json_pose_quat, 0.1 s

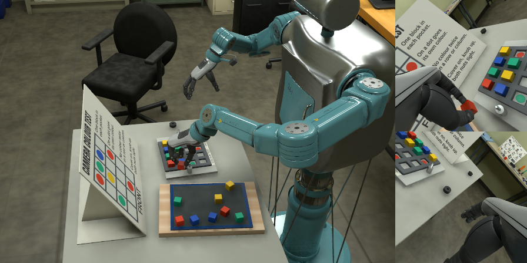R 353 -323 78, -11 0 -99, 99 0 -11, 96, tips 15 -12 123, 21 106 124, 4 106 125. L 547 57 85, 0 0 -100, -88 47 0, 7, tips 15 -31 124, 15 -61 125, 7 -44 64. Base. Camera 837 1112 1024, -25 -76 -60, -95 30 2
{"right": {"position": [0.353, -0.323, 0.078], "rotation": [0.039, -0.706, -0.706, 0.038], "gripper": 0.096, "thumb": [0.015, -0.012, 0.123], "index": [0.021, 0.106, 0.124], "middle": [0.004, 0.106, 0.125]}, "left": {"position": [0.547, 0.057, 0.085], "rotation": [0.002, 0.513, -0.858, -0.001], "gripper": 0.007, "thumb": [0.015, -0.031, 0.124], "index": [0.015, -0.061, 0.125], "middle": [0.007, -0.044, 0.064]}, "base": [0.000, 0.000, 0.000]}

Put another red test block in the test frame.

{"right": {"position": [0.353, -0.323, 0.077]}, "left": {"position": [0.538, 0.000, 0.086], "rotation": [0.002, 0.579, -0.815, -0.001], "gripper": 0.000, "thumb": [0.016, -0.045, 0.119], "index": [0.017, -0.047, 0.120], "middle": [0.007, -0.045, 0.062]}}
